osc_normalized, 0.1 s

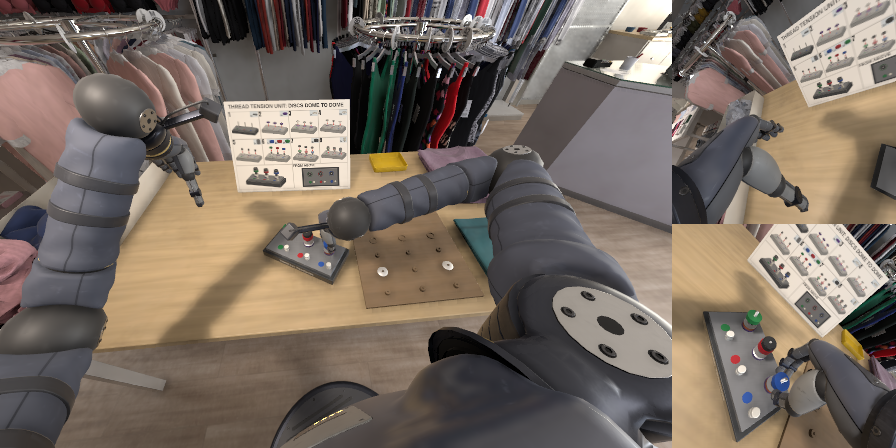R 444 -190 74, 0 0 -100, 97 -25 0, 22, tips 15 28 124, 24 65 125, 7 65 125, -10 40 59, -21 40 53. L 609 47 238, 0 0 -100, -100 0 0, 96, tips 15 12 123, 21 -106 124, 4 -106 125, -13 -107 122, -28 -104 102. Base. Camera 120 -37 542, 59 -32 -74, -47 -88 0

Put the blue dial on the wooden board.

[0.001, 0.000, 0.012, 0.000, 0.000, 0.000, 0.83, 0.000, 0.000, 0.000, 0.000, 0.000, 0.000, 0.000, 0.000, 0.000, 0.000, 0.001, 0.008, -0.001, 0.000, 0.009, 0.000, 0.000, 0.000, 0.000, 0.000, 0.000, -1.00, 0.000, 0.000, 0.000, 0.000, 0.000, 0.000, 0.000, 0.000, 0.000, 0.000, 0.000, 0.000, 0.000, 0.000, 0.000, 0.000, 0.000, 0.000]
